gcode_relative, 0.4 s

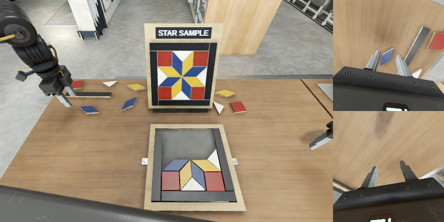R 379 -453 85, 0 1 -100, -39 -92 -1, 62. L 476 448 80, 0 0 -100, 98 19 0, 45. Base. Head 8 52. Camera 126 10 523, 61 9 -79, 14 -99 0

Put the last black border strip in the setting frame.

T1 G91 G1 X0.9 Y0.7 Z-0.3
T2 G91 G1 X-1.0 Y0.9 Z-0.5
M100 (base) 4.7 -0.1 -3.8
